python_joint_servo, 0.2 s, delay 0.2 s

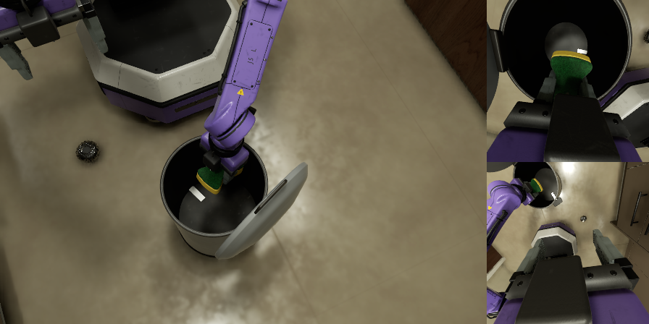R joints 170 22 23 92 10 -106 56, 462 -227 787, 0 0 -100, 0 -100 0, 94. L joints 104 -14 31 59 -16 -52 -14, 565 -51 372, 5 -14 -99, -93 -36 1, 43. Torso joints 305. Camera 862 -158 1278, -30 17 -94, 42 91 3
right.servo_j([2.960, 0.376, 0.405, 1.598, 0.167, -1.843, 0.969])
right.gripper.move(0.094)
left.servo_j([1.823, -0.242, 0.547, 1.034, -0.280, -0.912, -0.237])
left.gripper.move(0.043)
torso.move(0.305)

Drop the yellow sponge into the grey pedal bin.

left.servo_j([1.643, -0.308, 0.512, 0.822, -0.296, -0.904, -0.271])
left.gripper.move(0.041)
